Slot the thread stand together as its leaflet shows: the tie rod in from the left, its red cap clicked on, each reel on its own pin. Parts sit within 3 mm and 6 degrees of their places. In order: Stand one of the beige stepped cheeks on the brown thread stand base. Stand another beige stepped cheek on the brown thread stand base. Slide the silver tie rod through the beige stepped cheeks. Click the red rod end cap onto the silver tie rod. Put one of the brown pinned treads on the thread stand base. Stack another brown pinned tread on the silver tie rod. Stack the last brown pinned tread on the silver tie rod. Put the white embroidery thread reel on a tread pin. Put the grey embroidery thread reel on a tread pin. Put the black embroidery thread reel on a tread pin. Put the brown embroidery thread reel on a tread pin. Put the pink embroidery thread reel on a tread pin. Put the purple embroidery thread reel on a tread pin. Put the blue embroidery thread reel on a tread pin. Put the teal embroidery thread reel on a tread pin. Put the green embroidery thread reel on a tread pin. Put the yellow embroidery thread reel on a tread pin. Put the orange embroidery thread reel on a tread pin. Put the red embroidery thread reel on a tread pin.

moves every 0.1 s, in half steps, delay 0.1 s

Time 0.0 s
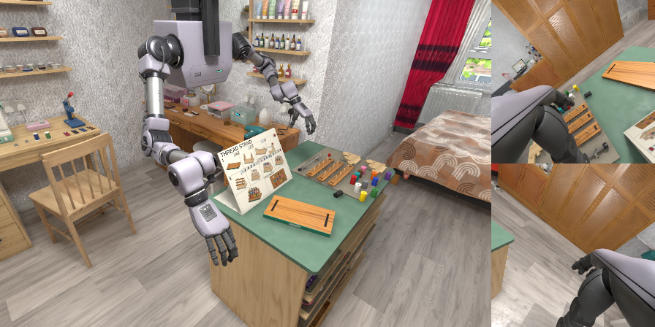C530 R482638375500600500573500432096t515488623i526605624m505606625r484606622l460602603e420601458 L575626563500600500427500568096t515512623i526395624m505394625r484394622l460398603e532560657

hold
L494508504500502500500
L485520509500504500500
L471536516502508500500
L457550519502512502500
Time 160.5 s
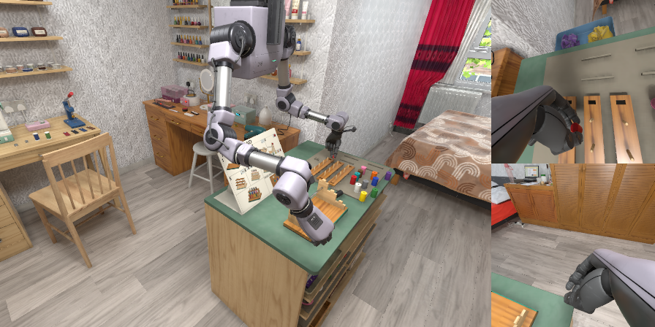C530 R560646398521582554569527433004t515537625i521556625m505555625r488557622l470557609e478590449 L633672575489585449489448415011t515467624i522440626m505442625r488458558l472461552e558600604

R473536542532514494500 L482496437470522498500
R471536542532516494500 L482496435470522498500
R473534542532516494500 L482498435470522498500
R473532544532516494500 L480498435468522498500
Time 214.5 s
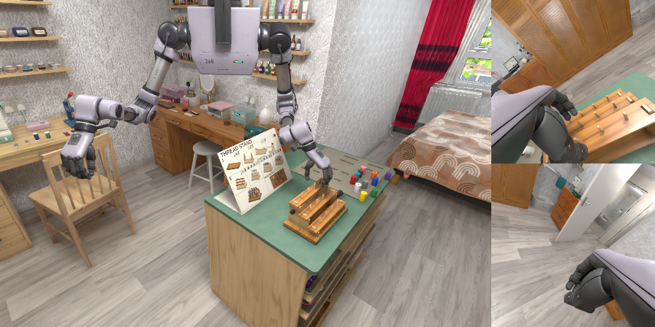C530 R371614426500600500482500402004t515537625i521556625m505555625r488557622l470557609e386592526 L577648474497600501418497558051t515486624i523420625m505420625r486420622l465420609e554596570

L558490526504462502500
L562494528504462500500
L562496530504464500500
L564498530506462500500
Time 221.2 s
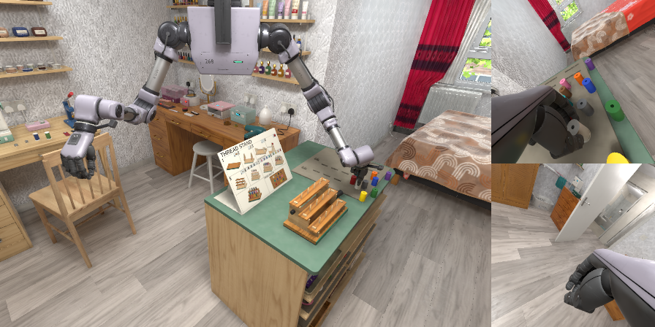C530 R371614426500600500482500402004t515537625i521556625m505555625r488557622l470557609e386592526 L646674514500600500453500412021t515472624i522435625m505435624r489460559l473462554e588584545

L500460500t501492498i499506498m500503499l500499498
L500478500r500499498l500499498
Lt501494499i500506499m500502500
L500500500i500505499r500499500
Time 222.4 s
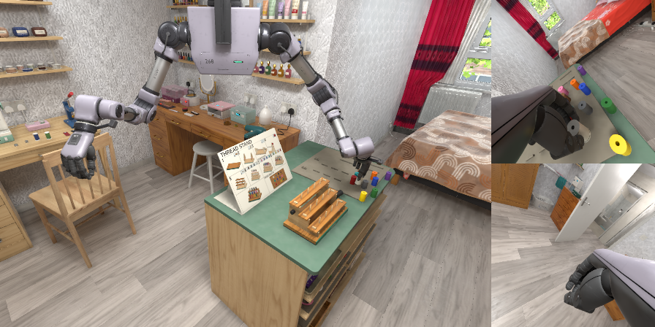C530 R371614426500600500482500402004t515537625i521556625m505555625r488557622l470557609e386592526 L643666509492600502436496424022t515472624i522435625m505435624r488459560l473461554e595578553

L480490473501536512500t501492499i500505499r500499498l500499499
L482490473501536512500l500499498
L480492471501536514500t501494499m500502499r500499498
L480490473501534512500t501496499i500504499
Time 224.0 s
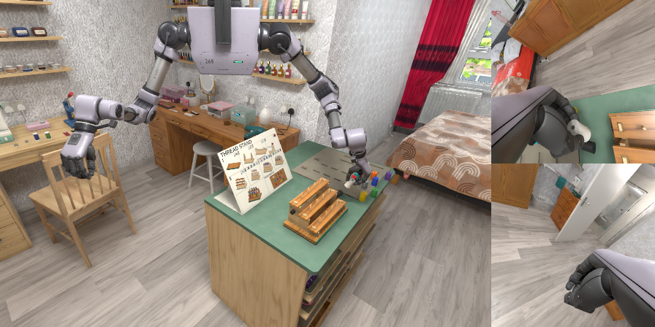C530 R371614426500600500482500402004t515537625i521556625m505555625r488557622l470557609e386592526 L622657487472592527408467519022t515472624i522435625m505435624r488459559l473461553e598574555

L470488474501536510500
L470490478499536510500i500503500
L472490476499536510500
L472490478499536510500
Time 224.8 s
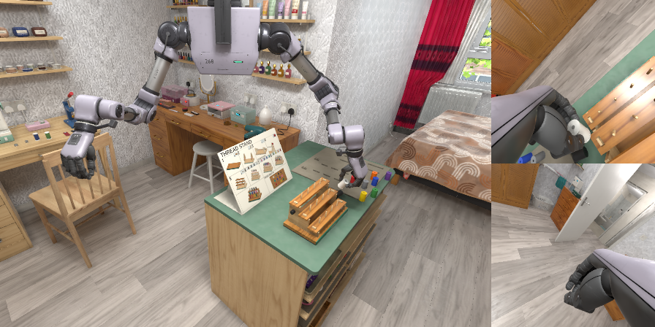C530 R371614426500600500482500402004t515537625i521556625m505555625r488557622l470557609e386592526 L610652477478589540437456563022t515472624i522435626m505435624r488459559l473461554e597575553

L471490480497536508500
L471490480499532508500
L483494487498520506500
L496498496t501496500
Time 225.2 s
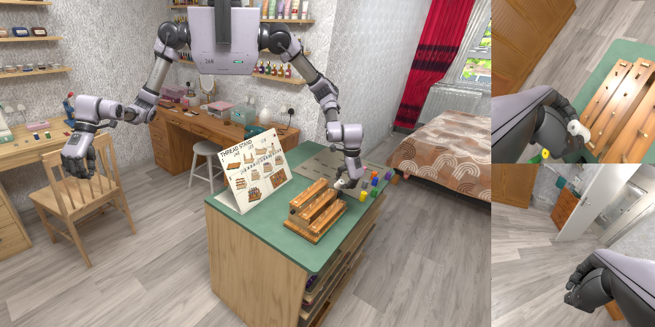C530 R371614426500600500482500402004t515537625i521556625m505555625r488557622l470557609e386592526 L604650473483588543457454578022t515472624i522435626m505436624r488459560l473461555e597576552

hold
hold
L486496493500516502500t500496499
L473492486498532506500t500497499m500501500
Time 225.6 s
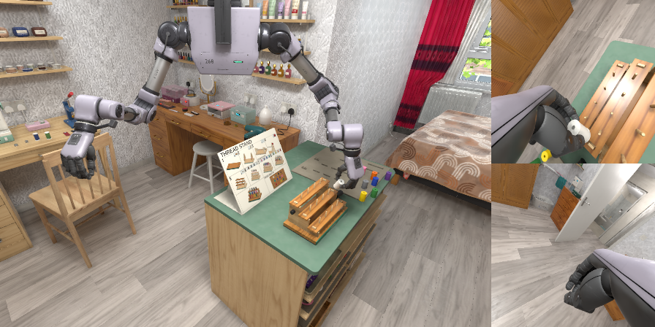C530 R371614426500600500482500402004t515537625i521556625m505555625r488557622l470557609e386592526 L603649473484589544460454579022t516472625i522435626m505436624r488459560l473461555e597575551

L469490482497536508500t500498499m500499500
L469488482497536508500i500502499r500501501l500501501
L467490484497536508500t500498500r500501502l500501502
L467490484497536508500t500496499i500503499m500501500
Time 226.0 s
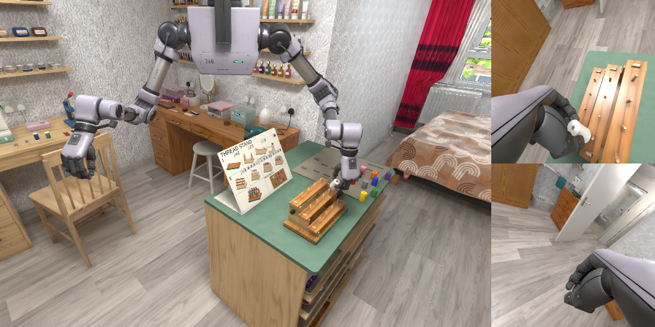C530 R371614426500600500482500402004t515537625i521556625m505555625r488557622l470557609e386592526 L597647469491589545486454588023t515473624i522435626m505435624r489459561l473462555e596577550

L469490486495536508500t500494499i500504499m500502500r500499500l500500499
L469490486495536508500r500499498
L471492488497534508500t501494499r500499497l500499498
L469490486495536508500t501495499l500499498
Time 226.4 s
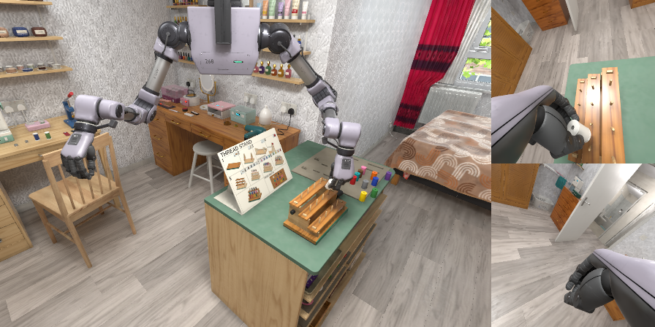C530 R371614426500600500482500402004t515537625i521556625m505555625r488557622l470557609e386592526 L590645466498590543513457589022t515472624i522435625m505435625r488459561l473462555e594579548

L469490488495536508500
L469492490495536508500t501497499
L471492490495536508500r500500501l500500501
L471492492495536508500i500503499
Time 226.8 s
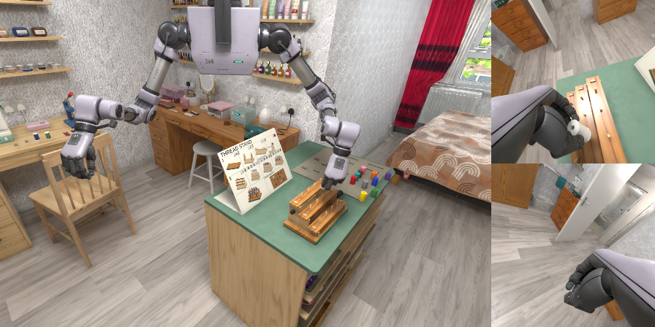C530 R371614426500600500482500402004t515537625i521556625m505555625r488557622l470557609e386592526 L583643463504592539539462584022t515472624i522435625m505435625r488458559l472461553e592581545

L471490492495536508500
L469492492495536508500t500495499
L471492492493536509500t500494499i500504499
L474492494493534511500t500493499r500500499l500500499
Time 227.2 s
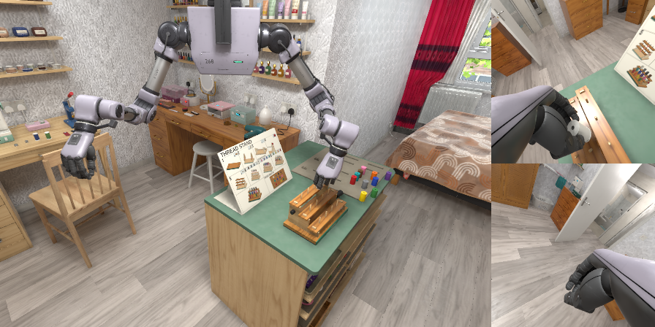C530 R371614426500600500482500402004t515537625i521556625m505555625r488557622l470557609e386592526 L577642461509594533563469571022t515472624i522435625m505436625r488458560l473461554e590583542

L474494496495534510500m500502499
L474494494493536509500t501494499
L476494496493536509500t501495499r500500499
L478492497493536509500t501496500i500503500m500501500
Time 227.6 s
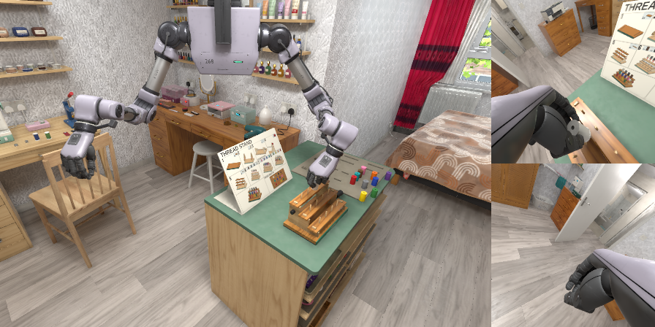C530 R371614426500600500482500402004t515537625i521556625m505555625r488557622l470557609e386592526 L571640460510596525582477553021t515472624i522435625m505436625r488458559l473461553e588585539

L478494497493534509500t501496499r500500501l500500501
L476494498493536509500
L480494497493536509500
L482494497493534509500t500497499i500503499r500501501l500501501
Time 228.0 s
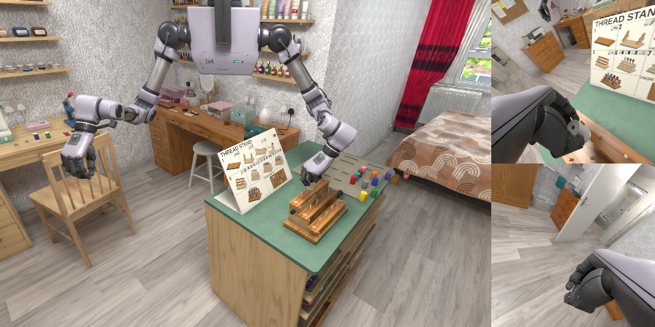C530 R371614426500600500482500402004t515537625i521556625m505555625r488557622l470557609e386592526 L567639459510598517594485530022t515472624i522435626m505435625r488458560l473461554e585586536

L482496499493534511500t500498500m500500499r500501502
L484496499491534511500i500502500l500501502
L488496501491534509500r500500502
L488494503493536509500t500496499i500502499
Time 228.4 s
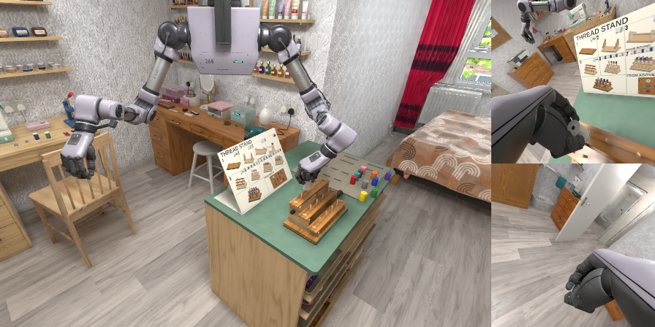C530 R371614426500600500482500402004t515537625i521556625m505555625r488557622l470557609e386592526 L563638459506600508600494505023t515473625i522435626m505435624r489459562l473462556e583588533

L488496501493534509500t500497499
L490502501493532509500t500498499i500502499
L494516500494524506500t500497499m500501500
L496526500498514504500t501493499i500504499m500503500r500500499l500500499
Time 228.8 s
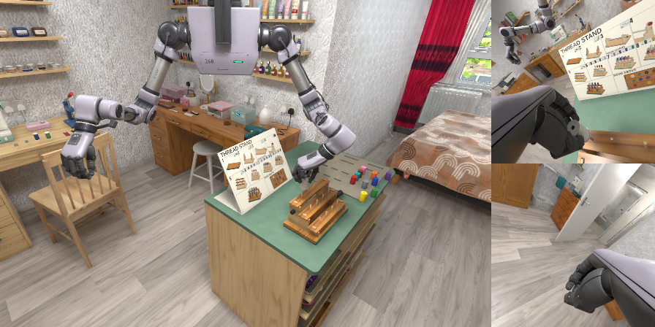C530 R371614426500600500482500402004t515537625i521556625m505555625r488557622l470557609e386592526 L560638459501600501598499480023t515473624i522435625m505435624r489459563l473462556e581589530

L498518500t501489498i500506499m500504500r500500497l500500498
L500506500m500504499
Lt501495499i500504499m500502499r500500497l500500498
Lt500497499i500503499m500501499r500499498l500499498
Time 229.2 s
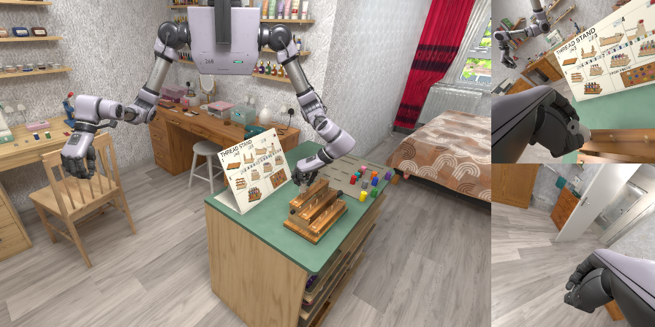C530 R371614426500600500482500402004t515537625i521556625m505555625r488557622l470557609e386592526 L560641459500600501597501476021t515471624i522435626m505435625r488459560l473462555e578590529

L500502500498500500500r500499500l500499499
L500508500496500502500t500497500r500500501l500500501
L502514500494500504500t501497500r500501502
L500518500l500500502
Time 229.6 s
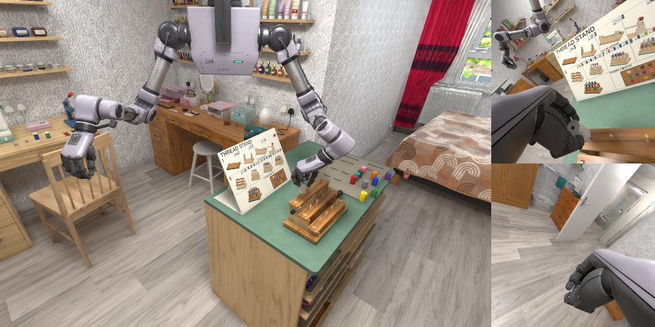C530 R371614426500600500482500402004t515537625i521556625m505555625r488557622l470557609e386592526 L560642459498600499597501476022t515473625i522435625m505435624r488459559l473462554e578590529

L500518500t501497499i500502500r500500502
Lm500500501
L500504500t500498499r500500502l500500501
L500500500i500502499
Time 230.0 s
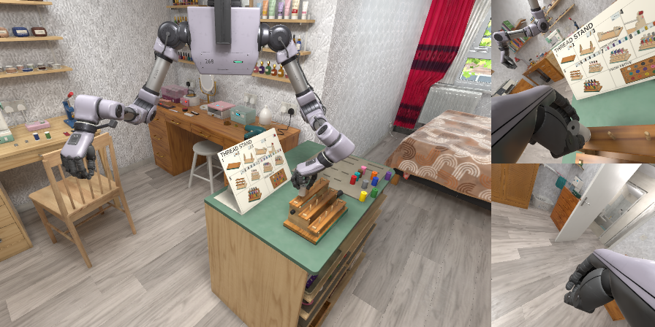C530 R371614426500600500482500402004t515537625i521556625m505555625r488557622l470557609e386592526 L560645459498600498597502476022t515472624i522435626m505435625r489459562l473461555e577591530

Lt500499500r500501502l500501502
hold
Lt500497500
L500506500t500496499m500501499r500500499
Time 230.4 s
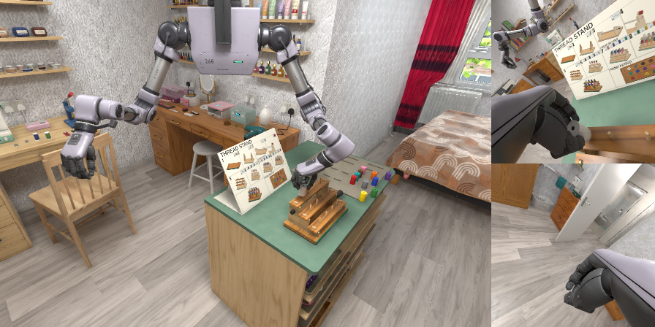C530 R371614426500600500482500402004t515537625i521556625m505555625r488557622l470557609e386592526 L560645459498600498597502476023t515473625i522435625m505435625r489460564l473462557e577591530

L500516500l500500499
L500524500t500497499m500500499
L500524500m500501500
L500518500t501496499
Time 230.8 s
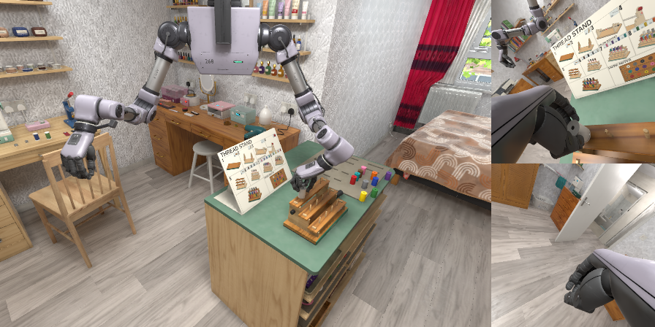C530 R371614426500600500482500402004t515537625i521556625m505555625r488557622l470557609e386592526 L560649459498600498597502476022t515473624i522435625m505435625r489460563l473462557e576592529

Lt501495499i500503499m500502499r500499499l500499499
L500502500t500498500i500502500m500501500r500500499l500500499
L500500500t499500500i500500501m500499500r500501500l500500501
Lt500501500i500499500r500501501l500501501
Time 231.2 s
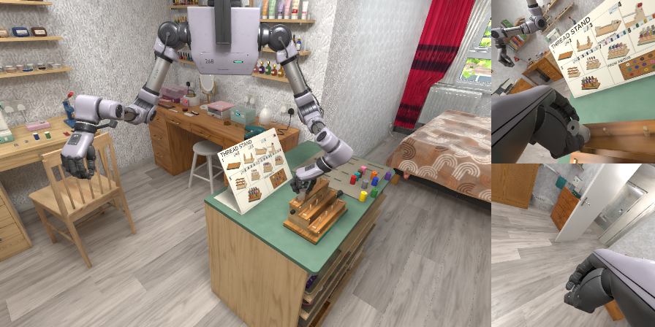C530 R371614426500600500482500402004t515537625i521556625m505555625r488557622l470557609e386592526 L560651459498600498597502476022t515473624i522435625m505435625r489460562l473462556e574592529

Lt500501500m500499500
Lt500501500i500499500m500499500
Lt500502500i500498500m500498500
Lt500504500i500496500m500496500
Li500496500m500496500r500500501l500500501
Li500497500r500500502l500500502
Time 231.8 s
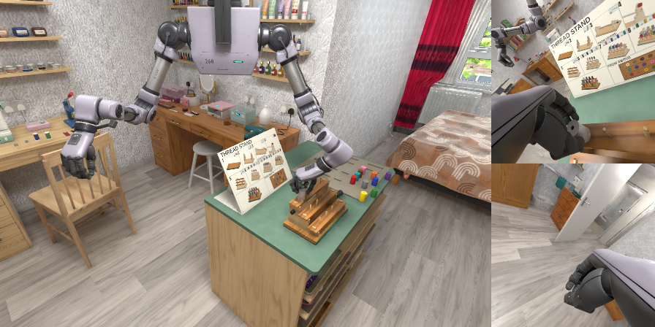C530 R371614426500600500482500402004t515537625i521556625m505555625r488557622l470557609e386592526 L560651459498600498597502476028t515476624i522432625m505432625r489460563l473463557e574592529

Lr500500503
hold
Ll500500501
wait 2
L502478500500496500500
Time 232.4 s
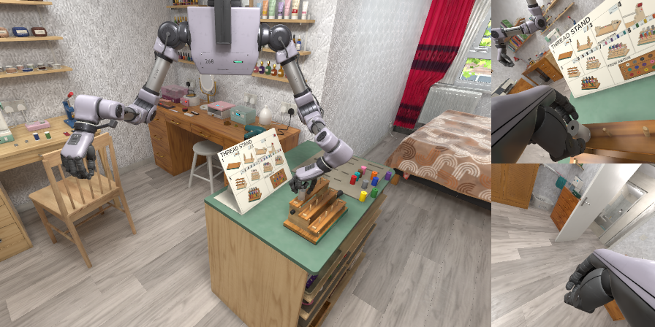C530 R371614426500600500482500402004t515537625i521556625m505555625r488557622l470557609e386592526 L560651459498600498597502476033t515478624i523429626m505429625r489460566l473463559e574592529

L502458500502490498500
L506460500504480496500
L508474499506470496500
L512484501506464494500
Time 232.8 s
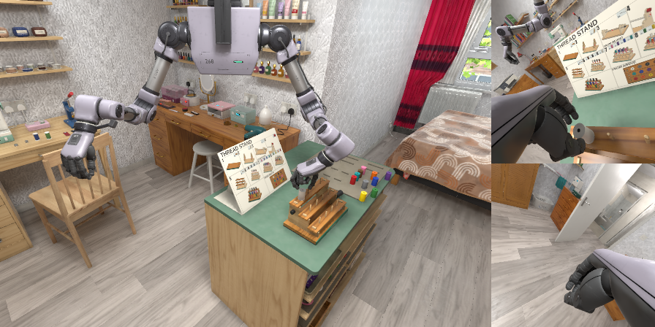C530 R371614426500600500482500402004t515537625i521556625m505555625r488557622l470557609e386592526 L561644459500600499599500484033t515478624i523429626m505429625r489460566l473463559e579590531

L514488501506462494500
L516490501506462494500
L520494503506464494500
L522498505506464494500
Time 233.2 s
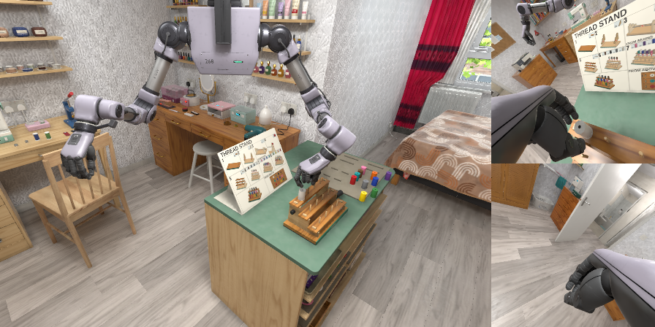C530 R371614426500600500482500402004t515537625i521556625m505555625r488557622l470557609e386592526 L564641459504600504599495512033t515478624i523429626m505429625r489460566l473463559e585587537

L524500506505462492500
L528502506505462492500
L531506508506464494500
L533508510504462494500
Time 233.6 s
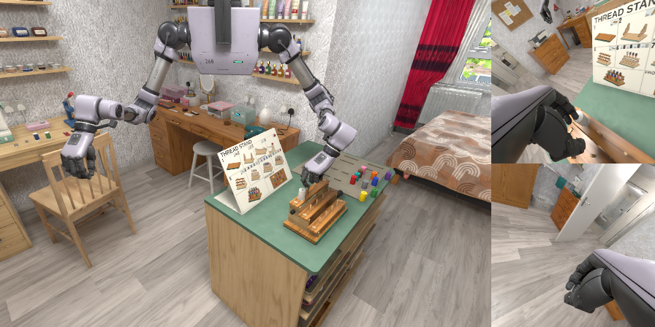C530 R371614426500600500482500402004t515537625i521556625m505555625r488557622l470557609e386592526 L569641460508599510592488539033t515478624i523429626m505429625r489460566l473463559e590583542

L533508510503462492500
L535510512503462492500
L535512512504464494500
L537514514504464494500
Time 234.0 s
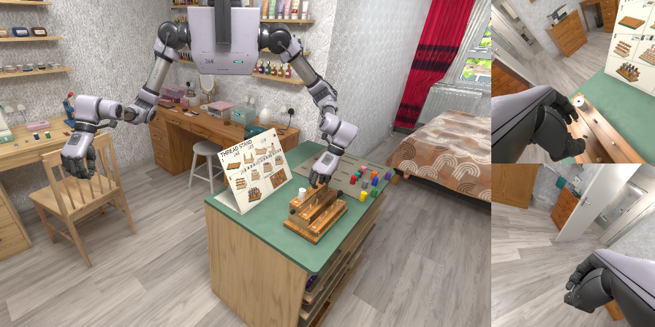C530 R371614426500600500482500402004t515537625i521556625m505555625r488557622l470557609e386592526 L577643463510598516576482563033t515478624i523429626m505429625r489460566l473463559e595578548

L539514515504462494500
L539514515504464494500
L539516515504462494500
L539518517504462494500
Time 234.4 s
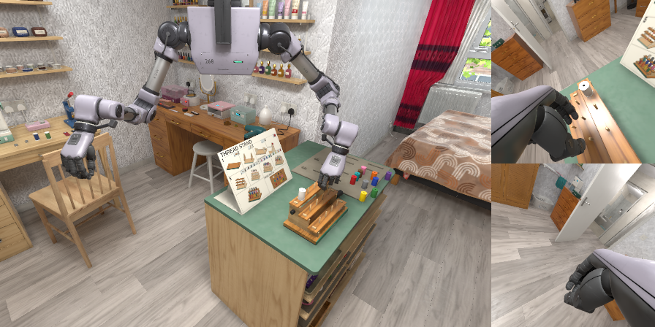C530 R371614426500600500482500402004t515537625i521556625m505555625r488557622l470557609e386592526 L585646466508597522555477580033t515478624i523429626m505429625r489460566l473463559e599574552

L541518519504462494500
L543516519504462494500
L543516521502464494500t500501500i500499500m500499500
L544518523502464494500
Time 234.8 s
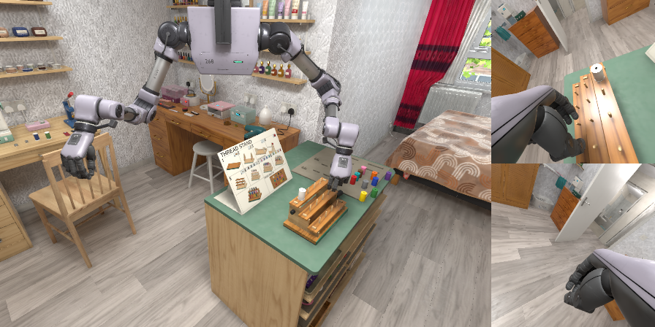C530 R371614426500600500482500402004t515537625i521556625m505555625r488557622l470557609e386592526 L594650470505596527528473592033t515478624i523429626m505429625r489460566l473463559e601571556

L544518523502462494500i500498500m500498500
L544516523502462494500t500501500
L542516523502464494500
L527510514502478496500
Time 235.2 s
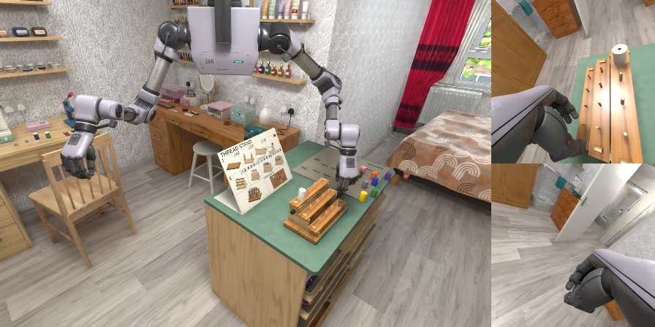C530 R371614426500600500482500402004t515537625i521556625m505555625r488557622l470557609e386592526 L603653475501596529501471596036t515478624i523427626m505427625r489460566l473463559e602568559

hold
hold
hold
L519506511500484498500t500501500i500499500m500499500
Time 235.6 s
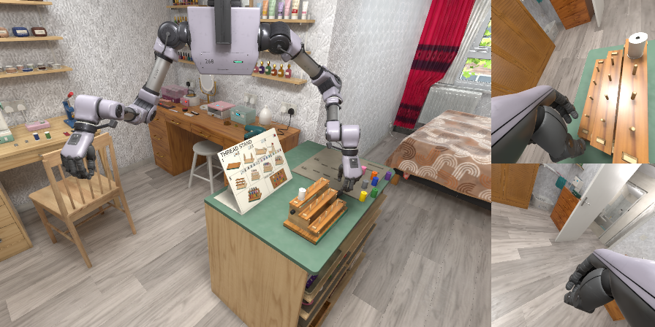C530 R371614426500600500482500402004t515537625i521556625m505555625r488557622l470557609e386592526 L607655477500595530491470595037t515479624i523427626m505427625r489460566l473463559e602567560

L538514524500468496500
L546516529502464494500
L544516529502462494500
L544514529500462494500
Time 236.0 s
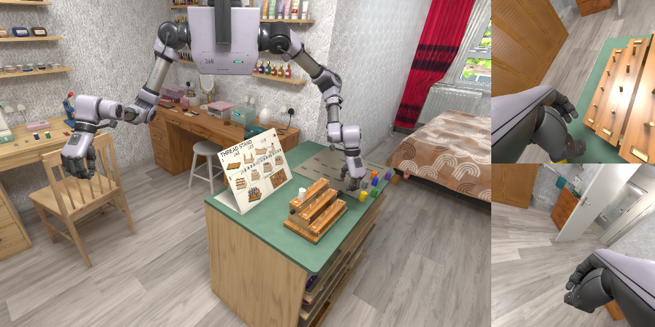C530 R371614426500600500482500402004t515537625i521556625m505555625r488557622l470557609e386592526 L614657482496595530469470590038t514480624i523426626m505426625r489460566l473463559e602566562

L544514531500462494500
L546514533499462492500
L544514533499462492500
L542512533500462494500
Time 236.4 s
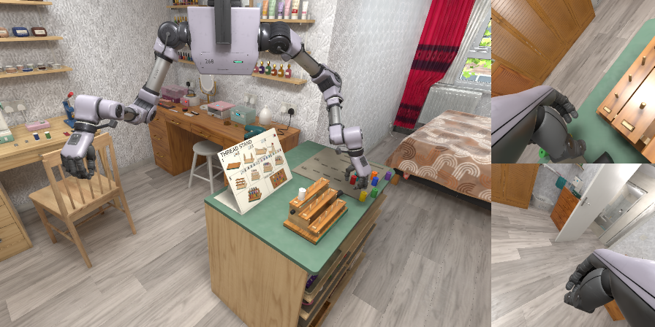C530 R371614426500600500482500402004t515537625i521556625m505555625r488557622l470557609e386592526 L624660488492596528443473578038t514480624i523426626m505426625r489460566l473463559e603565564

L542512533498462494500
L542512533497464492500
L540512535497462492500
L540510535497462492500
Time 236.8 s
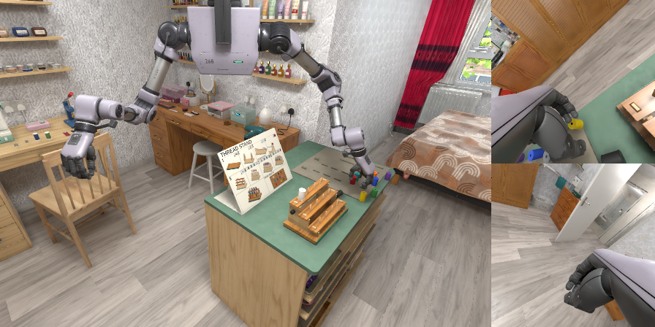C530 R371614426500600500482500402004t515537625i521556625m505555625r488557622l470557609e386592526 L633663495489597524422477558038t514480624i523426626m505426625r489460566l473463559e602565565

L538510536497464492500
L536510536497464492500
L536508536498464494500
L536508536497462492500
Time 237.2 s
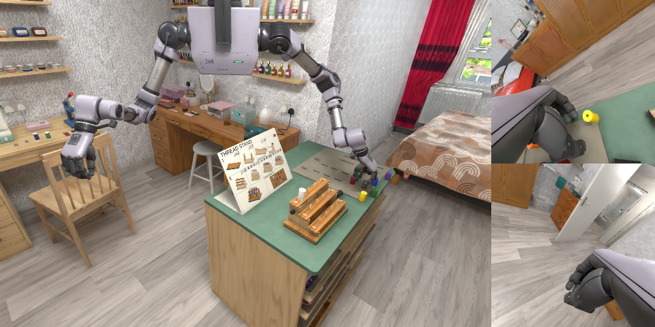C530 R371614426500600500482500402004t515537625i521556625m505555625r488557622l470557609e386592526 L642665503488598518408482534038t514480624i523426626m505426625r489460566l473463559e602565566

L534506534497462492500
L532508534497462492500
L532506534495462490500
L528506532495464490500
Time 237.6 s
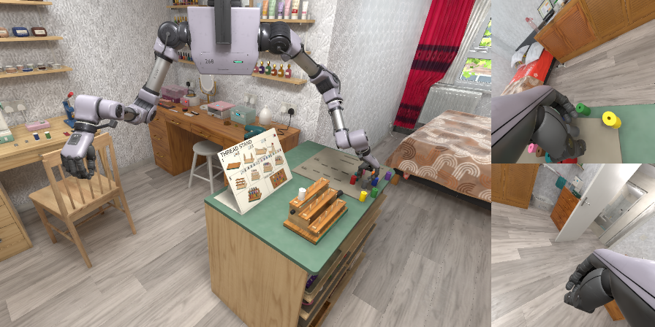C530 R371614426500600500482500402004t515537625i521556625m505555625r488557622l470557609e386592526 L649667510489599513401488507038t514480624i523426626m505426625r489460566l473463559e601566566

L526506532497464492500
L526506528495464492500
L522506527495464490500
L518504525495464490500
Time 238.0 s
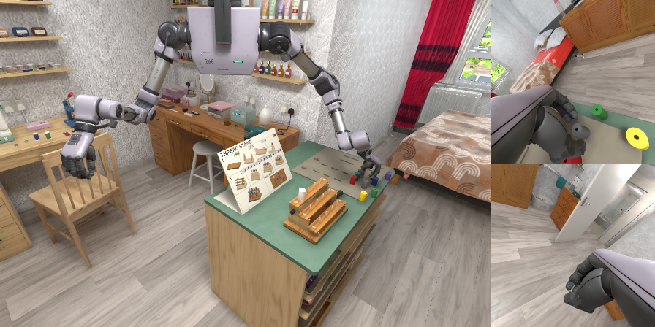C530 R371614426500600500482500402004t515537625i521556625m505555625r488557622l470557609e386592526 L655668517493600506402494480038t514480624i523426626m505426625r489460566l473463559e600568565

L515504521495464492500
L515508519495464492500
L513512517495466492500
L509526513498476494500
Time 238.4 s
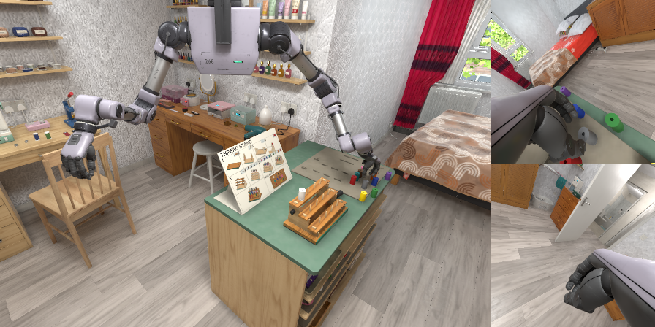C530 R371614426500600500482500402004t515537625i521556625m505555625r488557622l470557609e386592526 L659670521498600501411499454038t514480624i523426626m505426625r489460566l473463559e598571563

L504534506500490496500
L498524500500498498500
L500508500
hold
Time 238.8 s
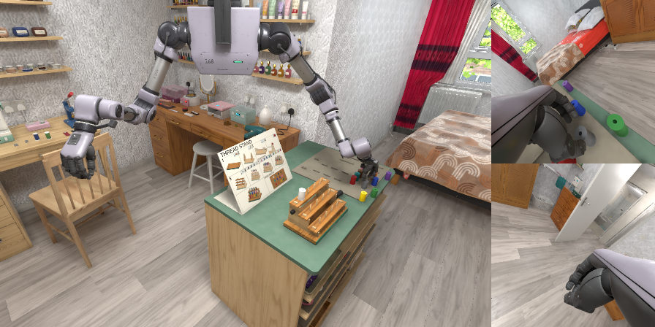C530 R371614426500600500482500402004t515537625i521556625m505555625r488557622l470557609e386592526 L660675522500600500415500447038t514480624i523426626m505426625r489460566l473463559e594577558

L500500498500500500500
L498502500
L496512498
L494524498
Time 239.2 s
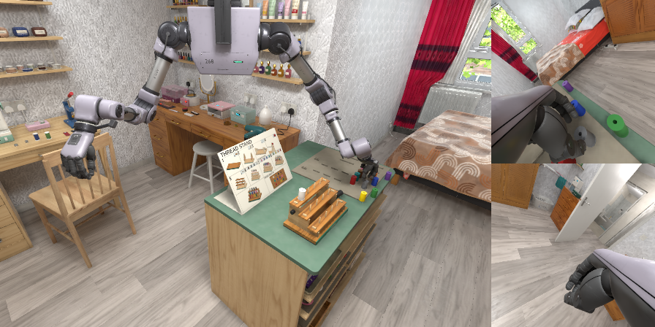C530 R371614426500600500482500402004t515537625i521556625m505555625r488557622l470557609e386592526 L660675522500600500415500447038t514480624i523426626m505426625r489460566l473463559e593578558

L494528498
L496526500
hold
L498506500
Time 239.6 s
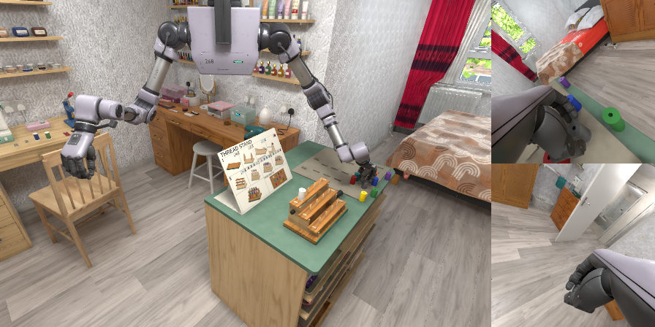C530 R371614426500600500482500402004t515537625i521556625m505555625r488557622l470557609e386592526 L659681522500600500415500447038t514480624i523426626m505426625r489460566l473463559e589582554

L502500500
hold
hold
Lt501498500i500502500m500502500
Lt501495500i499506500m500505500
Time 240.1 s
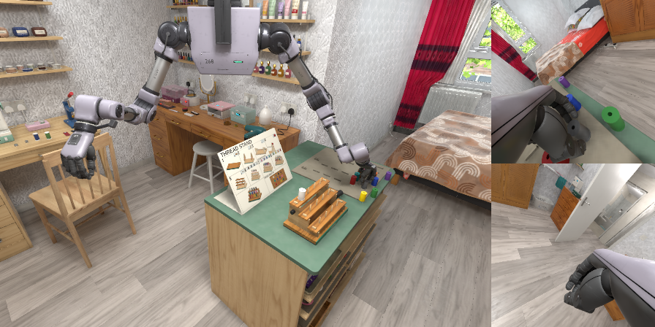C530 R371614426500600500482500402004t515537625i521556625m505555625r488557622l470557609e386592526 L659681522500600500415500447038t514480624i523426626m505426625r489460566l473463559e589583553

hold
Lt500496500i499506500m500505500
Lt500496500m500505500
Lt500499500m500501500
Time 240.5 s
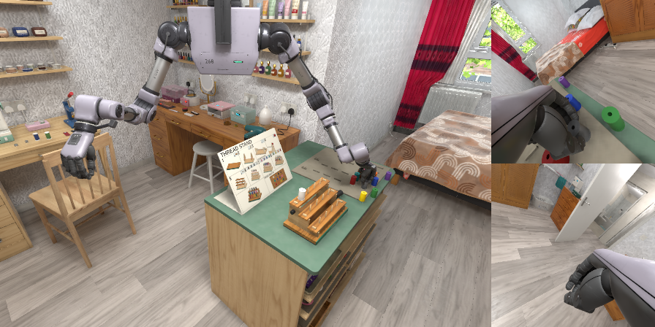C530 R371614426500600500482500402004t515537625i521556625m505555625r488557622l470557609e386592526 L659681522500600500415500447026t515474624i522433626m505432625r489460566l473463559e589583553

Lt500494499i500504499m500502499r500500499l500500499
Lt500490497i500506498m500504498r500500497l500500497
L500498500t500493498i500505499m500503499
L500488500t501494499i500505499r500500497l500500497
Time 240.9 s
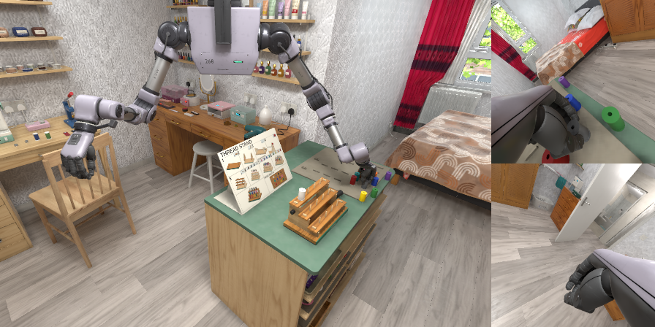C530 R371614426500600500482500402004t515537625i521556625m505555625r488557622l470557609e386592526 L659681522500600500415500447021t515471624i522435625m505435624r489460564l473463557e589583553

L500476500m500502500r500500497l500500498
L502460502r500500497l500500498
L502450502r500500497l500500498
L502450502
